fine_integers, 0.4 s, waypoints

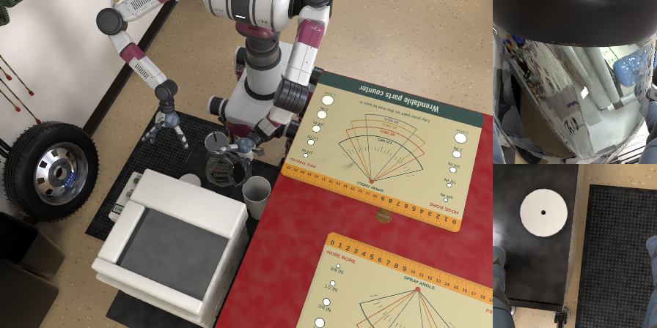R 548 -220 209, 52 9 -85, 17 -99 0, 126, tips 0 -76 145, 23 101 130, 0 74 147, -23 101 130. L 620 87 322, 95 -30 11, -25 -48 84, 124, tips 0 66 146, 23 -71 147, 0 -76 146, -23 -71 146. Camera 1240 551 1810, -40 -24 -89, -38 92 -8
54786,-22040,20921,-29669,-2538,-8484,12610,0,-7563,14514,2303,10133,13038,0,7371,14701,-2303,10142,13030,61968,8700,32174,15512,5651,14555,12401,0,6587,14604,2303,-7082,14715,0,-7584,14555,-2303,-7131,14608

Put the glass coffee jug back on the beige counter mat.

54827,-22044,20899,-29654,-2604,-8522,12610,0,-7578,14506,2303,10214,12975,0,7401,14697,-2303,10160,13027,61542,8580,32867,14630,6234,14346,10905,0,4168,14913,2303,-5763,15100,0,-5935,15137,-2303,-5431,15017
